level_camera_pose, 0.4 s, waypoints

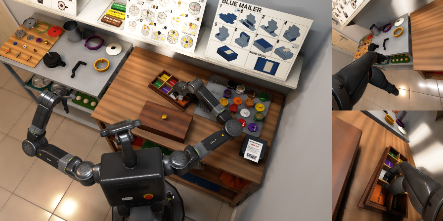R 34 1428 905, -3 100 -1, -72 -1 69, 5, tips 15 36 125, 25 55 125, 6 57 125, -10 43 56, -22 42 51. L -564 1243 761, 0 100 0, 11 0 -99, 96, tips 15 12 123, 21 -106 124, 4 -106 125, -13 -107 122, -28 -104 102. Base. Camera 1471, -2 87 49, 100 3 0
R509857476497600499428499569005t500500500i500500500m500500500r500500500l500500500 L359811440500600500511500401096t500500500i500500500m500500500r500500500l500500500 B500500500

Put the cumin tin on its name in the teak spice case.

R523849470498600500428499569038t500482500i499520500m500520500r500498506l500498505
